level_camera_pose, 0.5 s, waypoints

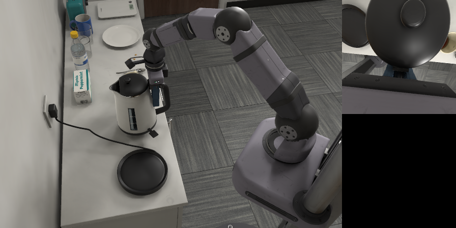R -51 875 851, -1 100 -1, -16 1 99, 24. Camera 1007, 1 75 67, 100 -1 0
R487719463499600499484501599024

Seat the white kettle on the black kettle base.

R491710437496600499484501599000
